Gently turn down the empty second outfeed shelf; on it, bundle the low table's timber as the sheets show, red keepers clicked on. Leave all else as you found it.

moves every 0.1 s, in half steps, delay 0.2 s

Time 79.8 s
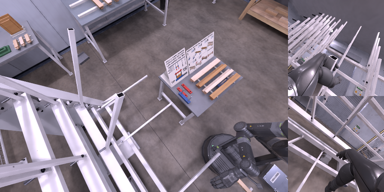C567 R614751194480597485421475443096t515488623i521606624m504606625r487607622l472604602e675746275 L615616078401490493489556582025t515474625i521434625m504434625r488433622l472432610e708693123

hold
hold
R486476488492500501500 L498504488500500500500t500486498
R473448481482500500500
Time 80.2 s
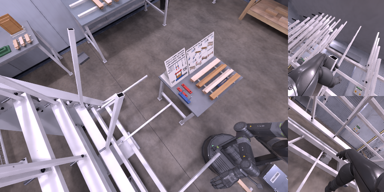C567 R614751194480597485421475443096t515488623i521606624m504606625r487607622l472604602e675746275 L614616078401490494489556582025t515473625i521434625m504434625r488433622l472432610e708692123

R456410471470500500500
R441386465464502499500 L485494478501508494500t500490498
R433372462458502500500 Lt500491498
R431368463456502502500 Lt501492498
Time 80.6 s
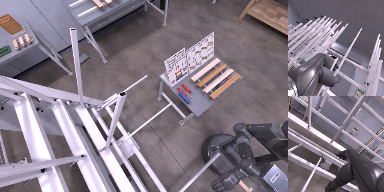C567 R609739190480594472422467448096t515488623i521606624m504606625r487607622l472604602e672744273 L616617079401487490485557581021t515470625i521434625m504434625r488433622l472432610e706696126

R435372464456500502500 Lt500494499
R439374464456500502500
R443372463454502500500 Lt500495499
R447372463452502500500 Lt500495499
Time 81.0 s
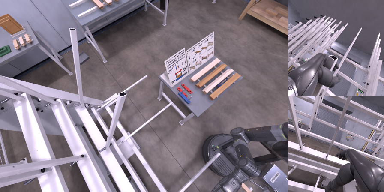C567 R596713183479581446422453460096t515488623i521606624m504606625r487607622l472604602e661740265 L616617079401488491486556581021t515470624i521434625m504434625r488433622l472432610e706695126

R449370464450502501500
R451372468450502503500t500502501i500498501m500497500r500497500l500498501
R454374474452502502500t500504501m500499500r500496500e465462462 Lt501494500
R460378475458502501500t500513503i500494502m500497501r500495500l500496502e460456471
